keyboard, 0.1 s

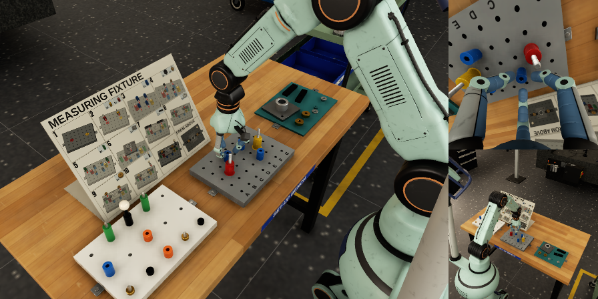R 17 707 753, 0 100 0, -100 0 0, 31, tips 0 -24 147, 20 11 146, -20 11 146. Base. Camera 1619, 1 69 73, 100 -1 0

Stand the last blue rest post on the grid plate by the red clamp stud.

> a10 r14 s13 z5
